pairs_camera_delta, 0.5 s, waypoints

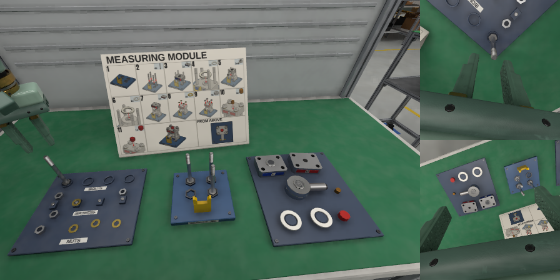R 110 -110 102, 0 75 67, -100 0 0, 110. L -378 6 425, 0 75 66, -82 38 -43, 30. Base. Camera 438, 0 -75 -67

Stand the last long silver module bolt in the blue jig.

R: position x=+0 y=+0 z=+0 | L: position x=-10 y=+45 z=+40 rotation rx=+0.2 ry=-0.2 rz=+0.2 | base forward=+0 left=+0 turn_left=+0.0
